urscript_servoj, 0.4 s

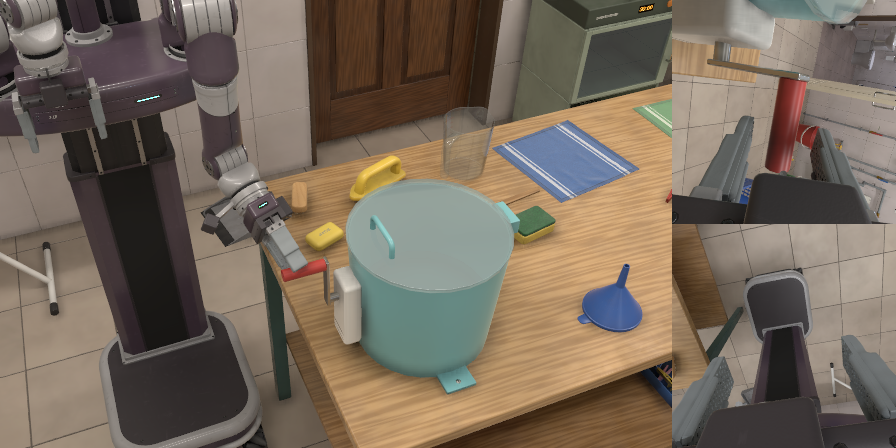R joints -27 0 8 134 0 38 27, 285 -73 1246, 0 0 -100, 0 -100 0, 94. L joints -5 44 43 101 22 -66 84, 502 224 1041, 80 27 -54, 56 0 83, 50. Torso joints 927. Camera 1348 -15 1896, -71 26 -66, 36 93 -1
servoj([-0.4763, 0.0004, 0.1404, 2.3331, -0.0012, 0.6675, 0.4772]) # right
rq_move(0) # right
servoj([-0.0951, 0.7723, 0.7578, 1.7660, 0.3856, -1.1447, 1.4574]) # left
rq_move(118) # left
set_torso([0.927])

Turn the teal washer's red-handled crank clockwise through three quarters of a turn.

servoj([-0.4772, -0.0004, 0.1403, 2.3342, -0.0011, 0.6679, 0.4781]) # right
servoj([-0.0597, 0.8496, 0.7286, 1.6707, 0.3529, -1.1026, 1.4324]) # left
rq_move(156) # left
